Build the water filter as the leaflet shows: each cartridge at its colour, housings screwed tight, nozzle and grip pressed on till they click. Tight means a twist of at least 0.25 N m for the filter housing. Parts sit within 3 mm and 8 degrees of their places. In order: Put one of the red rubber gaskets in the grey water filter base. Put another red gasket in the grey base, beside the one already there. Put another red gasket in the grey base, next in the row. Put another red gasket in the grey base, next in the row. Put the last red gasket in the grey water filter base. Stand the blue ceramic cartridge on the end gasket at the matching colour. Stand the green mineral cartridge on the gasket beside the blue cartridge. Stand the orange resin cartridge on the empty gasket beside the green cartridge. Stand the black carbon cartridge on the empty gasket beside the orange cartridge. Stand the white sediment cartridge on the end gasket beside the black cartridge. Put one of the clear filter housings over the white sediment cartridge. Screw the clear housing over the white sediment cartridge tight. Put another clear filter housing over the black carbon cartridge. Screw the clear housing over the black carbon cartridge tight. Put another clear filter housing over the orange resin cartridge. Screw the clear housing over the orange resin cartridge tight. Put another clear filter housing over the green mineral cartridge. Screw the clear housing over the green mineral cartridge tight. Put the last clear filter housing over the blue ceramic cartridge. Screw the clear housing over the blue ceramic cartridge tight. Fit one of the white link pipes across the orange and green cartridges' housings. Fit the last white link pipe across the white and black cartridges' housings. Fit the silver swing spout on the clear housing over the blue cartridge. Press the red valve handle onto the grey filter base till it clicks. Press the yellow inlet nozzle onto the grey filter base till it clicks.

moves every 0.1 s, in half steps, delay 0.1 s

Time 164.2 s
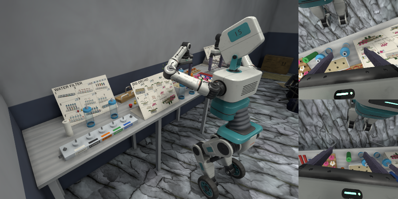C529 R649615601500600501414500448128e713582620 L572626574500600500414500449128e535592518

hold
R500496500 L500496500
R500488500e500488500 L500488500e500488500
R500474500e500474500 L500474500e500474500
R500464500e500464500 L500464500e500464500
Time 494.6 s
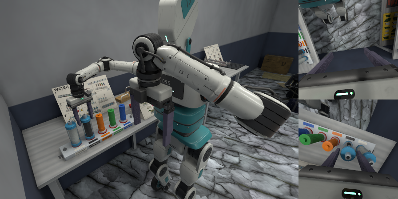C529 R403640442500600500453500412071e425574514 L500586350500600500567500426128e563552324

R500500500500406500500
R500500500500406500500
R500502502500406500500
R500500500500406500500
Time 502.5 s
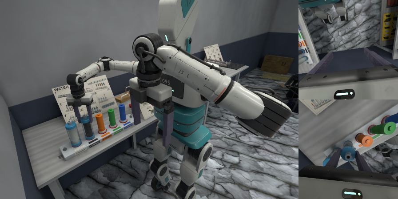C529 R402641443500600499600500502057e425574514 L500586350500600500567500426128e563551324

hold
R500500500500502500504
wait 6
R500498500500504500500
hold
R500498500500506500500
hold
R500498500500506500500
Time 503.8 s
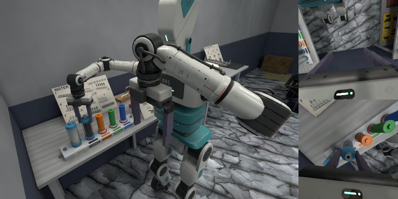C529 R402641443500600499600500499057e425574514 L500586350500600500567500426128e563551324

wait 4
R500496500
hold
hold
R500496500500504500516
hold
hold
hold
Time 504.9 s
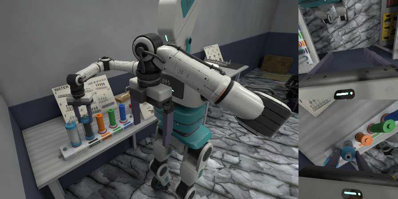C529 R402640442500600499600500498073e425573514 L500586350500600500567500426128e563551324

hold
hold
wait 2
R500504500
hold
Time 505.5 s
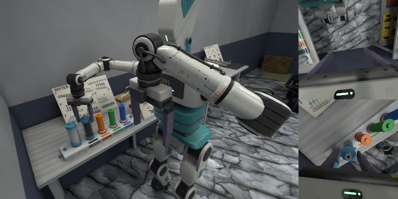C529 R402640443500600499600500497072e425574514 L500586350500600500567500426128e563551324

hold
hold
R500494500500490500500
R500490500500478500500e500490500
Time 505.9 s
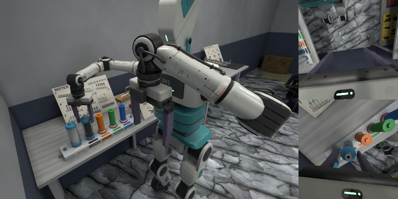C529 R402641443500600499600500498072e425574514 L500586350500600500567500426128e563551324

R500488500500470500500
R502488500500466500500
R502486500500466500500
R500484500500466500500
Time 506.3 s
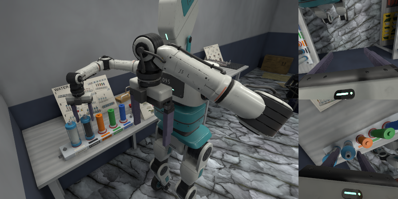C529 R402638442500600499598500522072e425572514 L500586350500600500567500426128e563551324

R500486500500466500500
R498486500500466500500
R498484500500466500500
R500484500500466500500
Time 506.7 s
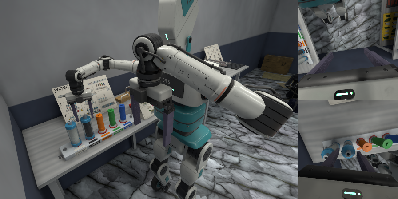C529 R402635443500600499588500547072e425571514 L500586350500600500567500426128e563551324

R500486500500466500500
R500486500500464500500
R500486500500464500500
R500486500500466500500
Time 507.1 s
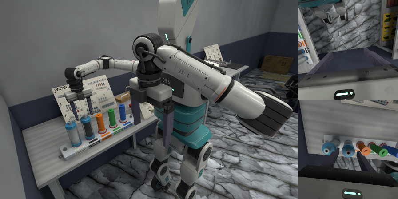C529 R402631442500600499572500569072e425571513 L500586350500600500567500426128e563551324

R500486500500466500500
R500484500500466500500
R500486500500466500500
R502486500500466500500
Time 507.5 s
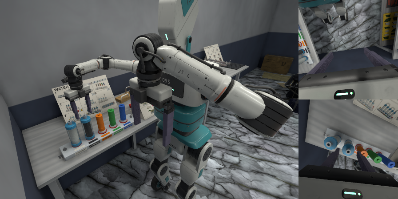C529 R402628442501600499551500586072e425570513 L500586350500600500567500426128e563551324

R502486498500466500500
R502488498500466500500e500490496
R504490498500466500500
R508490497500466500500
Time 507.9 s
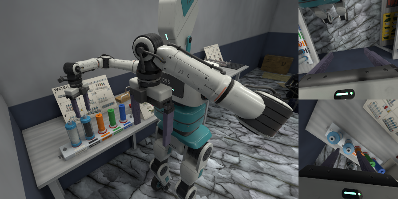C529 R402625442501600500527500596072e425569513 L500586350500600500567500426128e563551324

R509492495500466500500
R509494495500466500500
R511496495500466500500
R511496495500466500500
